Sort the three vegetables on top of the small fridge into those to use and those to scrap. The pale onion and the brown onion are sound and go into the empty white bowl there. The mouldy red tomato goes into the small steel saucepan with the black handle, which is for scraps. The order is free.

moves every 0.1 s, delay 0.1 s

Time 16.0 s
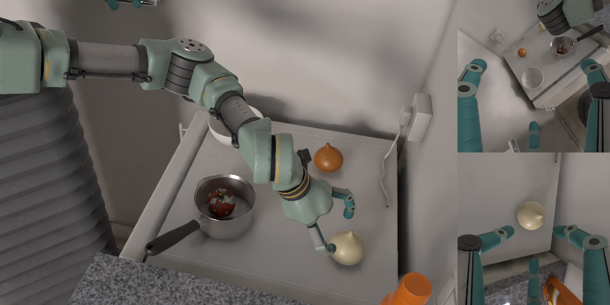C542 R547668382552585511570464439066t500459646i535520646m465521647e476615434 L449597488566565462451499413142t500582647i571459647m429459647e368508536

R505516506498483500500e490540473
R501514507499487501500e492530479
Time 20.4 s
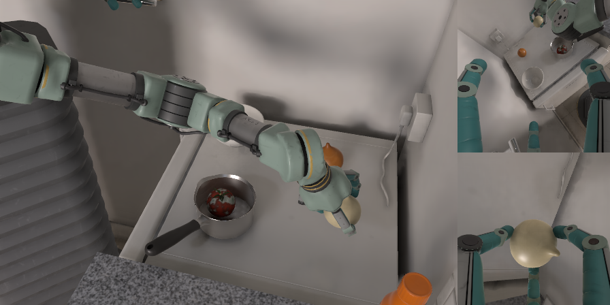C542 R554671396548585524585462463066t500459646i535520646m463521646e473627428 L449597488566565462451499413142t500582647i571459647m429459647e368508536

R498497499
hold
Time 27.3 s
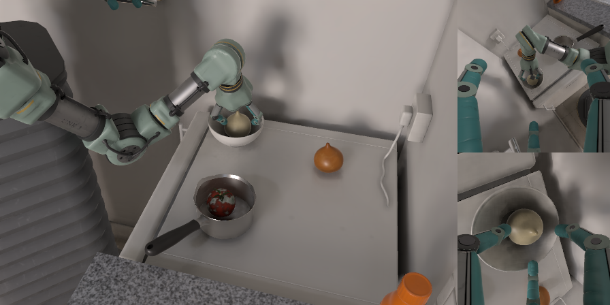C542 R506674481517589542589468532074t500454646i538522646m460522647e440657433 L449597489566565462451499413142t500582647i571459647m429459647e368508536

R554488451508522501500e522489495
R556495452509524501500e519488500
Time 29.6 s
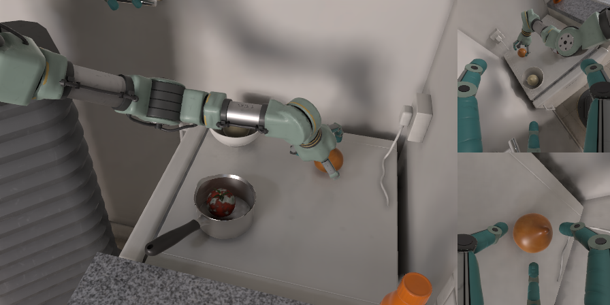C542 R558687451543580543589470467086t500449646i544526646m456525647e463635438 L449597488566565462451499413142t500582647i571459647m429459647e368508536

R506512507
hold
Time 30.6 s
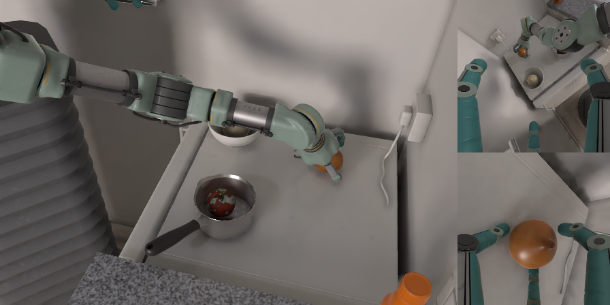C542 R561691454543580542589469467079t500453646i541524646m458524647e466631437 L449597488566565462451499413142t500582647i571459647m429459647e368508536

Rt500505500i496498500m504498500
Rt500505500i496498500m504497500
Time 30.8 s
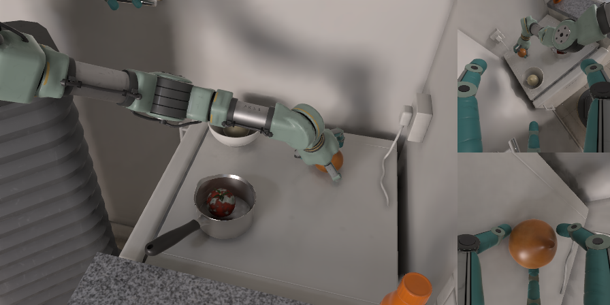C542 R561691454543580542589469467075t500455647i540522646m460523647e466631437 L449597488566565462451499413142t500582647i571459647m429459647e368508536

Rt500499500i496498500m504497500
Rt500498500i496498500m504497500
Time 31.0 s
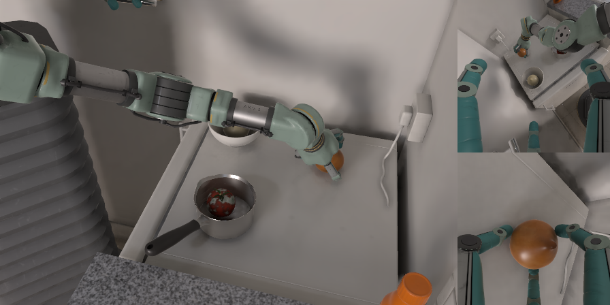C542 R561691454543580542589469467070t500457647i537521646m462522647e466631437 L449597488566565462451499413142t500582647i571459647m429459647e368508536

Ri496498500m505498500
Ri499500500m501500500
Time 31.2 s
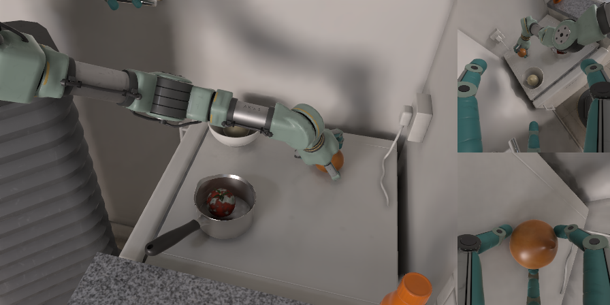C542 R561691454543580542589469467068t500455647i536520647m465520647e466631437 L449597488566565462451499413142t500582647i571459647m429459647e368508536

Rt500505499i495497499m505497499
Rt500510498i489494497m511494497
Rt500513498i485492496m515492496
Rt500511498
R498496499
R498488499
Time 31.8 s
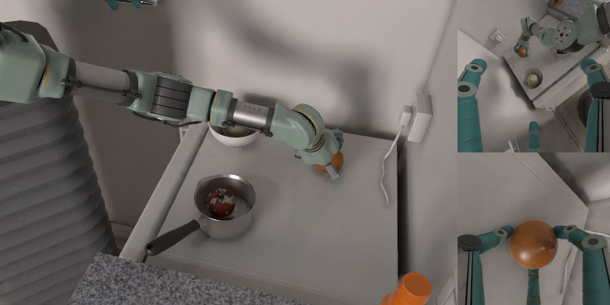C542 R561691454543580542589469467064t500458646i534520646m466519646e466631437 L449597488566565462451499413142t500582647i571459647m429459647e368508536

R497477500500499500500
R492463502500496499500m515492496
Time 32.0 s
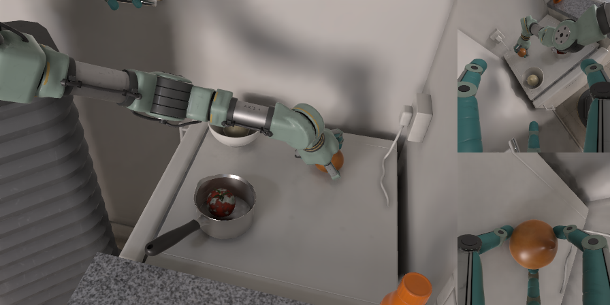C542 R560691454543580542589470467064t500458646i534520646m465519646e466631437 L449597488566565462451499413142t500582647i571459647m429459647e368508536

R485455505499491499500
R473455510498485498500
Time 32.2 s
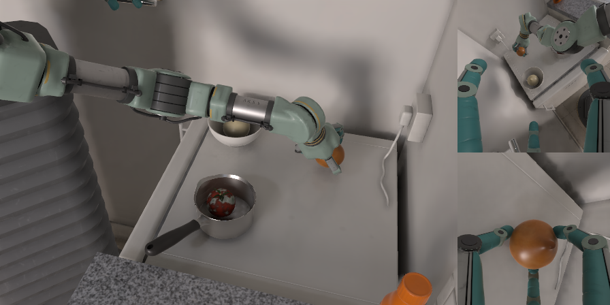C542 R560685454543580543590469468064t500458646i534520646m466519646e465630439 L449597488566565462451499413142t500582647i571459647m429459647e368508536

R463460514498480497500
R457469516498477497500e482510514
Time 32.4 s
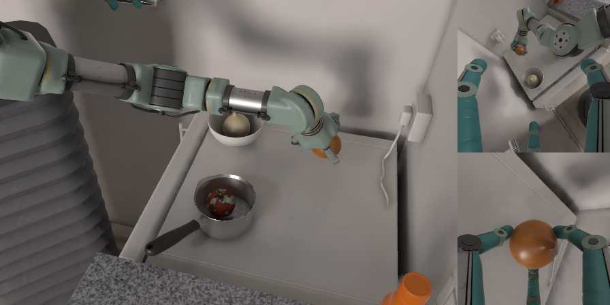C542 R556678455540580545592468476064t500458646i534520646m466519646e464629442 L449597488566565462451499413142t500582647i571459647m429459647e368508536

R455476517497475497500e482514509
R456480517497474497500
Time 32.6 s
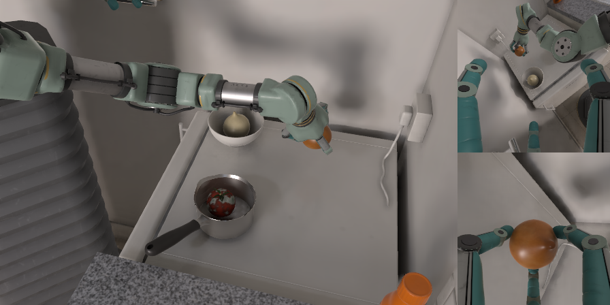C542 R549674458536580549593466487064t500458646i534520646m466519646e460630446 L449597488566565462451499413142t500582647i571459647m429459647e368508536

R456483517497474497500
R457485517497474497500
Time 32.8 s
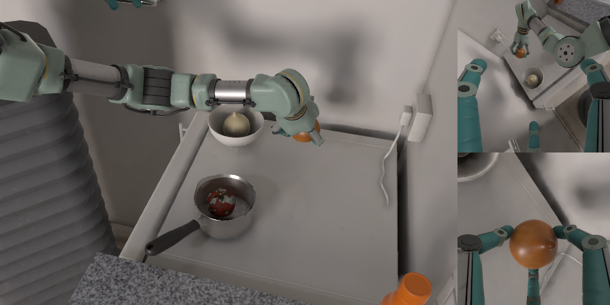C542 R543671461530580552593464501064t500458646i534520646m466519646e457633447 L449597488566565462451499413142t500582647i571459647m429459647e368508536

R456488516497475497500
R455489517497475497500
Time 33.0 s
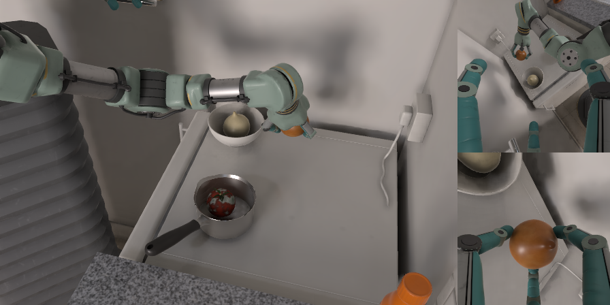C542 R536669464525580554592463514064t500458646i534520646m466519646e455635447 L449597488566565462451499413142t500582647i571459647m429459647e368508536

R453490518498475497500
R451492519498475497500e484522492
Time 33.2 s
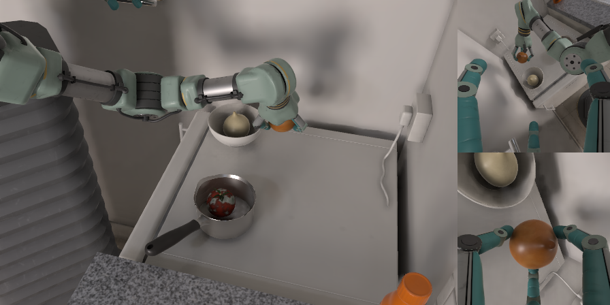C542 R529668467519581555589461526064t500458646i534520646m466519646e452638448 L449597488566565462451499413142t500582647i571459647m429459647e368508536

R451495519498477498500e484526485
R456499517498480498500e486527480
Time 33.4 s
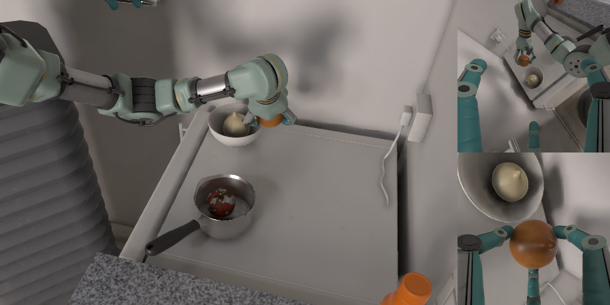C542 R522666470513581556584460538064t500458646i534520646m466519646e449641447 L449597489566565462451499413142t500582647i571459647m429459647e368508536

R463502513498485499500e489524479
R475503509e493516485
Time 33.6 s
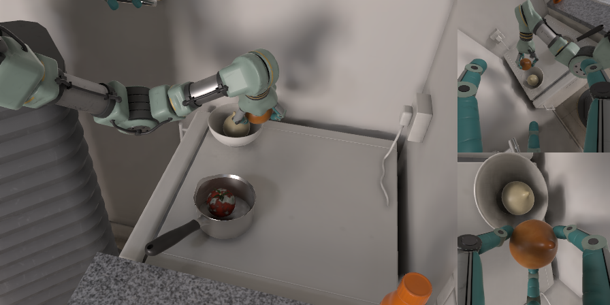C542 R515666473508582556579460547064t500458646i534520646m466519646e446645445 L449597489566565462451499413142t500582647i571459647m429459647e368508536

R486501504500495500500
Rm515493496
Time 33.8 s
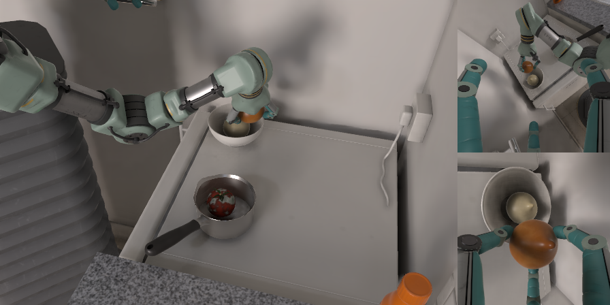C542 R511667474506583556576460551064t500458646i534520646m466519646e445649441 L449597488566565462451499413142t500582647i571459647m429459647e368508536

hold
hold
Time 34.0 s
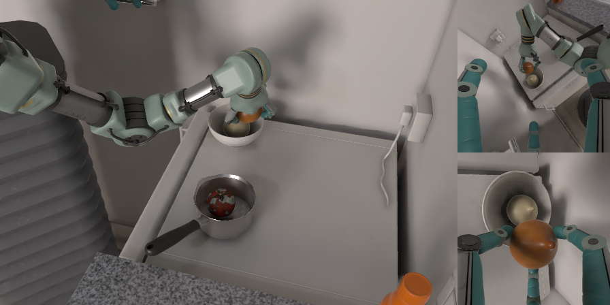C542 R510667475505582556576460552064t500458646i534520646m466519646e444650440 L449597488566565462451499413142t500582647i571459647m429459647e368508536

R499506499
R499513499
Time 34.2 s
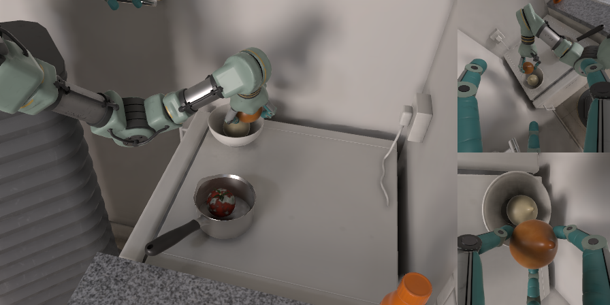C542 R510667475505582556576460552064t500458646i534520646m466519646e444650440 L449597489566565462451499413142t500582647i571459647m429459647e368508536

R499519500
R498520500e493500507
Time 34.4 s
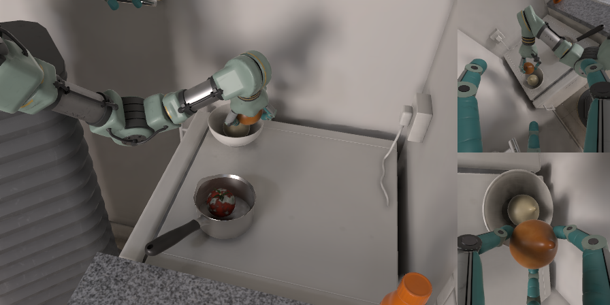C542 R511670475505582556576460552064t500458646i534520646m466519646e444650441 L449597488566565462451499413142t500582647i571459647m429459647e368508536

R498517500e495502502
R499513499e497504498
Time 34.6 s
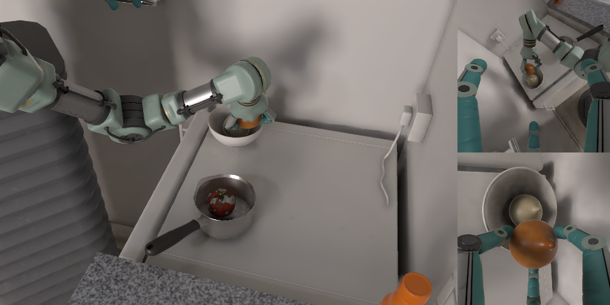C542 R510673475505582556576460552064t500458646i534520646m466519646e442650443 L449597489566565462451499413142t500582647i571459647m429459647e368508536

R499508499e499502498
hold
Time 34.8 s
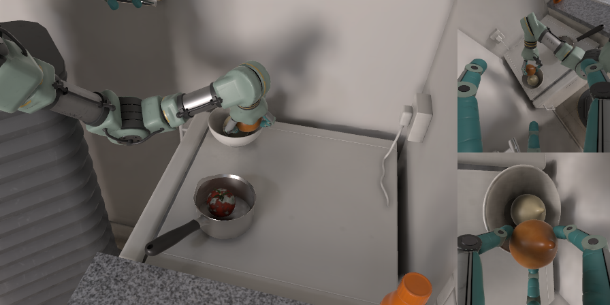C542 R510675475505582556576460552064t500458646i534520646m466519646e441651442 L449597489566565462451499413142t500582647i571459647m429459647e368508536

hold
hold
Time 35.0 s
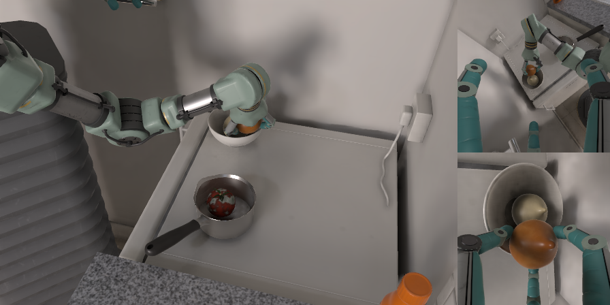C542 R510676475505582556576460552064t500458646i534520646m466519646e441651442 L449597488566565462451499413142t500582647i571459647m429459647e368508536

hold
R499497500t500507499i489495498m511495498
R499496499t500503499i496498499m504498499
Rt500499500i501500500m499500500
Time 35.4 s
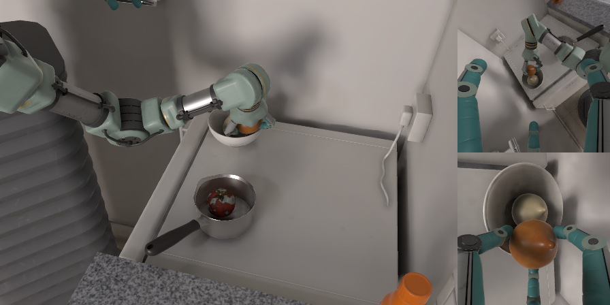C542 R510676475505582556576460552065t500458646i534520646m466520647e441651442 L449597489566565462451499413142t500582647i571459647m429459647e368508536

R499495499t500498500i502501500m498501500
R499495499t500497500i503502500m497502500
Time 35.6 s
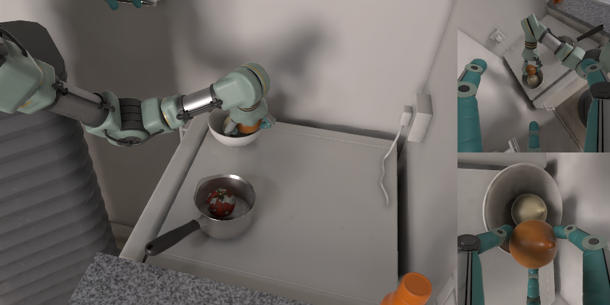C542 R510676475505582556576460552067t500457646i535520646m464520647e441651442 L449597489566565462451499413142t500582647i571459647m429459647e368508536

R499492499t500496500i504502500m497502500
R499487498t500488500i510506500m489507500
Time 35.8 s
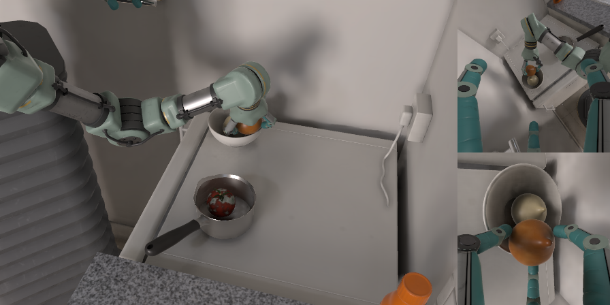C542 R510675475505582556576460552071t500455646i537521646m462521647e441651442 L449597488566565462451499413142t500582647i571459647m429459647e368508536

R499478498t500491500i509506500m491506500
R499465496t500494500
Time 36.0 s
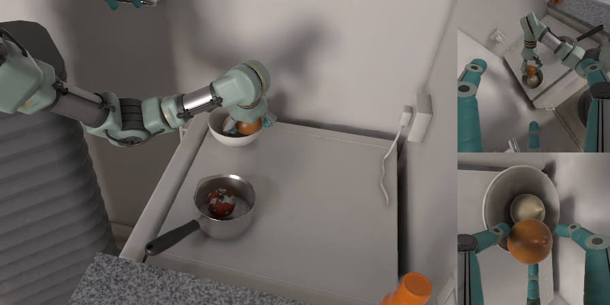C542 R510674475505582556575460552082t500449646i542523646m458524647e442651441 L449597488566565462451499413142t500582647i571459647m429459647e368508536

R500454495500501499500
R504451486500504494500
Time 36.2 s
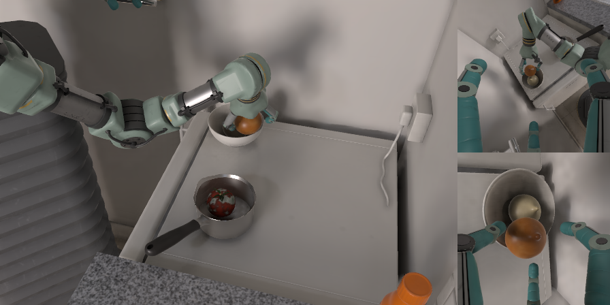C542 R510669475505582556576460552091t500446646i546526646m454527647e443651440 L449597489566565462451499413142t500582647i571459647m429459647e368508536

R510453477500508488500e514501481
R516458466500511484500
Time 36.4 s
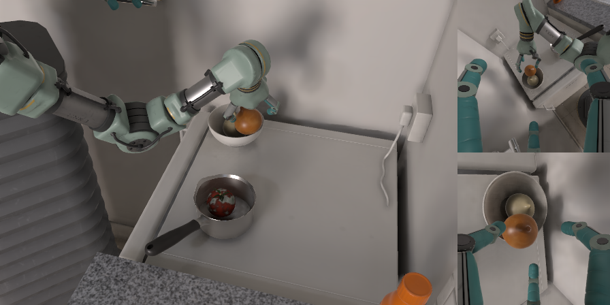C542 R511661473509582556575458550091t500446646i546527646m453527647e447651436 L449597489566565462451499413142t500582647i571459647m429459647e368508536

R519462460501512482500
R519466460501511484500
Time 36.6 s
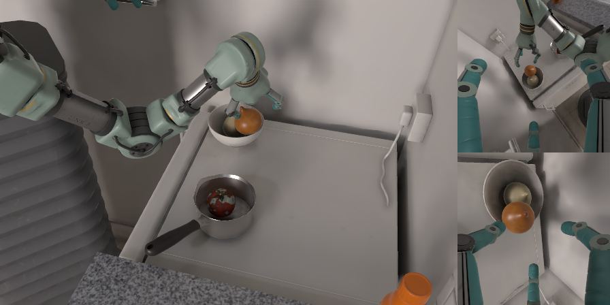C542 R514655468519581555574451546091t500446646i546527646m453527647e448651433 L449597488566565462451499413142t500582647i571459647m429459647e368508536

R517472464501510486500
R512481475
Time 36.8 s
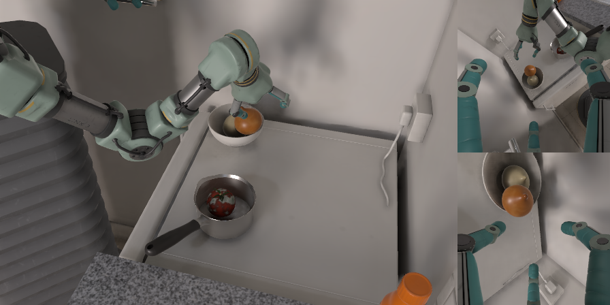C542 R517650462530579554572444541091t500446646i546527646m453527647e449652431 L449597488566565462451499413142t500582647i571459647m429459647e368508536

R507489486500504495500
hold
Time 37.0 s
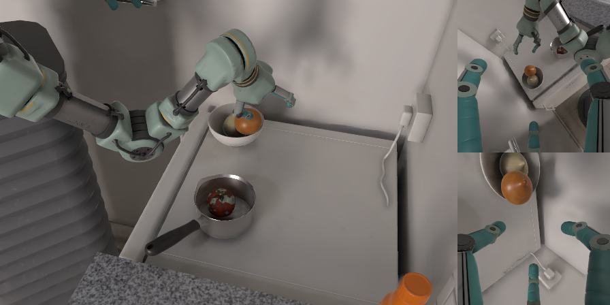C542 R520647458536577553571441538091t500446646i546527646m453527647e450652431 L449597488566565462451499413142t500582647i571459647m429459647e368508536

hold
hold
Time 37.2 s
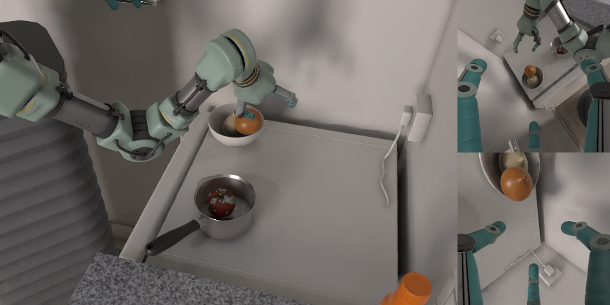C542 R520646457537577553571440538091t500446646i546527646m453527647e450651430 L449597488566565462451499413142t500582647i571459647m429459647e368508536

hold
hold
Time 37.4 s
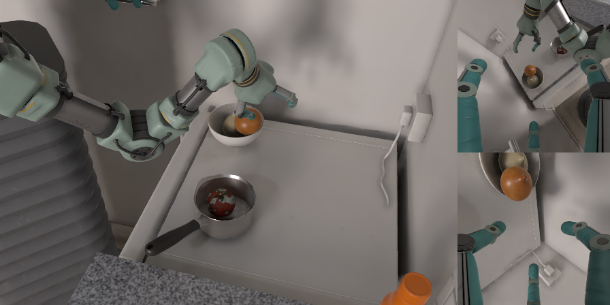C542 R520646457537577553571440538091t500446646i546527646m453527647e450651430 L449597488566565462451499413142t500582647i571459647m429459647e368508536

hold
hold
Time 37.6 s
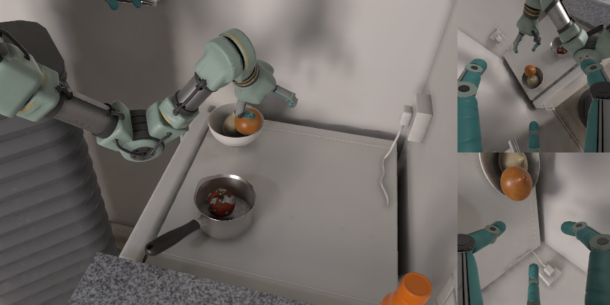C542 R520646457537577553571440538091t500446646i546527646m453527647e450651430 L449597488566565462451499413142t500582647i571459647m429459647e368508536

hold
hold
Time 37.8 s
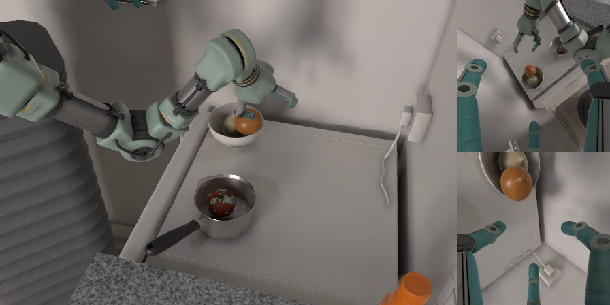C542 R520646457537577553571440538091t500446646i546527646m453527647e450651430 L449597488566565462451499413142t500582647i571459647m429459647e368508536

done
